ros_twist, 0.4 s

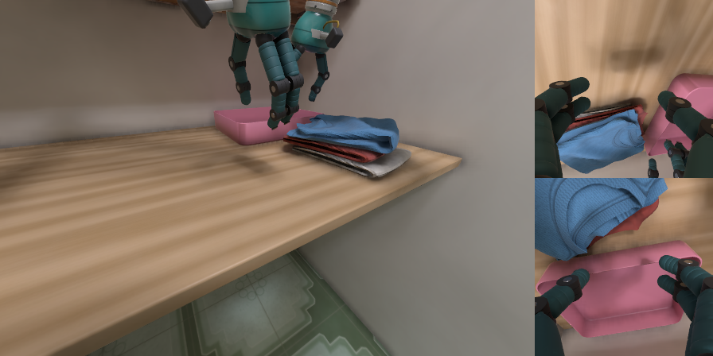R 679 -53 926, 19 18 -96, -45 89 8, 73, tips 0 -46 146, 12 44 147, -12 44 147. L 494 24 920, 32 -2 -95, 74 63 24, 72, tips 0 46 146, 12 -44 147, -12 -44 147. Base. Head 2 28. Camera 189 3 953, 88 3 -47, 3 -100 0

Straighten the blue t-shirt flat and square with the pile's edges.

right_twist: {linear: {x: 0.026, y: -0.058, z: 0.037}, angular: {x: 0.25, y: 0.05, z: -0.45}}
right_gripper: {position: 0.119}
right_thumb: {thumb_x: 0.000, thumb_y: -0.034, thumb_z: -0.001}
right_index: {index_x: 0.000, index_y: 0.031, index_z: -0.001}
right_middle: {middle_x: 0.000, middle_y: 0.031, middle_z: -0.001}
left_twist: {linear: {x: 0.001, y: -0.019, z: 0.001}, angular: {x: -0.09, y: 0.07, z: 0.06}}
left_gripper: {position: 0.094}
left_thumb: {thumb_x: 0.000, thumb_y: 0.006, thumb_z: 0.000}
left_index: {index_x: 0.000, index_y: -0.007, index_z: 0.000}
left_middle: {middle_x: 0.000, middle_y: -0.006, middle_z: 0.000}
cmd_vel: {linear: {x: 0.000, y: 0.000}, angular: {z: 0.000}}
head: {pan: 0.00, tilt: 0.00}
